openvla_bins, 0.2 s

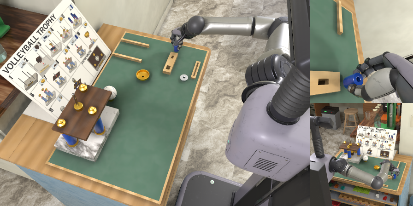R 98 -258 1162, 0 56 83, -48 -73 49, 15, tips 13 23 104, 21 52 105, 5 50 105, -9 36 47. Base. Camera 866, -1 -56 -83

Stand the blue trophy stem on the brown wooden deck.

126 118 112 128 127 127 1 128 128 128 128 128 128 128 128 128 128 128 128 128 128 128
